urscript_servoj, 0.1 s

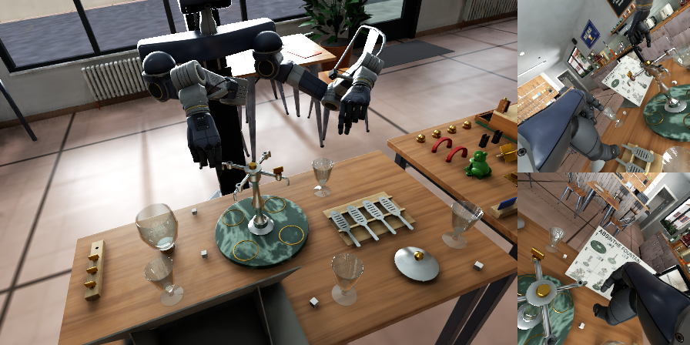R joints -45 92 59 76 -65 -82 -25, 628 -119 303, 9 0 -100, 100 -3 9, 13, tips 15 27 124, 15 67 125, 6 44 74, -10 40 66, -22 39 59. L joints 56 65 -41 83 92 -74 -35, 578 271 280, 36 -36 -86, -61 61 -50, 48, tips 15 -4 124, 15 -89 125, 6 -43 74, -10 -40 66, -21 -39 59. Torso joints 449. Base. Camera 1288 -164 765, -78 18 -61, 30 95 -10
servoj([-0.7854, 1.6025, 1.0375, 1.3318, -1.1344, -1.4336, -0.4306]) # right
rq_move(220) # right
set_thumb([0.015, 0.027, 0.124]) # right
set_index([0.015, 0.067, 0.125]) # right
set_middle([0.006, 0.044, 0.074]) # right
set_ring([-0.010, 0.040, 0.066]) # right
set_little([-0.022, 0.039, 0.059]) # right
servoj([0.9813, 1.1258, -0.7101, 1.4451, 1.5970, -1.2993, -0.6114]) # left
rq_move(129) # left
set_thumb([0.015, -0.004, 0.124]) # left
set_index([0.015, -0.089, 0.125]) # left
set_middle([0.006, -0.043, 0.074]) # left
set_ring([-0.010, -0.040, 0.066]) # left
set_little([-0.021, -0.039, 0.059]) # left
set_torso([0.449])
set_base([0.000, 0.000, 0.0000])

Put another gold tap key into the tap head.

servoj([-0.7192, 1.6045, 1.0526, 1.3979, -1.0949, -1.4711, -0.5514]) # right
rq_move(221) # right
set_thumb([0.015, 0.026, 0.124]) # right
set_index([0.015, 0.066, 0.125]) # right
set_middle([0.006, 0.043, 0.074]) # right
set_ring([-0.010, 0.041, 0.065]) # right
set_little([-0.021, 0.040, 0.058]) # right
servoj([0.9808, 1.1279, -0.7090, 1.4448, 1.5979, -1.3002, -0.6096]) # left
set_little([-0.021, -0.039, 0.060]) # left
